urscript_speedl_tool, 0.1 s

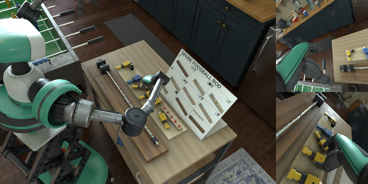R 55 1050 891, 0 100 0, -50 0 86, 28, tips 15 17 124, 15 76 126, 6 43 74, -10 40 66, -21 39 59. L -254 620 1084, 0 100 0, -60 0 -80, 96, tips 15 12 123, 21 -106 124, 4 -106 125, -13 -107 122, -28 -104 102. Base. Camera 1890, 0 77 64, 100 0 0

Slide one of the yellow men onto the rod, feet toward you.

speedl(in_tool([-0.004, -0.009, 0.081, 0.00, 0.00, 0.00]), a=5) # right
rq_move(181) # right
set_thumb([0.000, 0.000, 0.000]) # right
set_index([0.000, 0.000, 0.000]) # right
set_middle([0.000, 0.000, 0.000]) # right
set_ring([0.000, 0.000, 0.000]) # right
set_little([0.000, 0.000, 0.000]) # right
speedl(in_tool([0.000, 0.000, 0.000, 0.00, 0.00, 0.00]), a=5) # left
rq_move(0) # left
set_thumb([0.000, 0.000, 0.000]) # left
set_index([0.000, 0.000, 0.000]) # left
set_middle([0.000, 0.000, 0.000]) # left
set_ring([0.000, 0.000, 0.000]) # left
set_little([0.000, 0.000, 0.000]) # left
set_base([0.000, 0.000, 0.00])
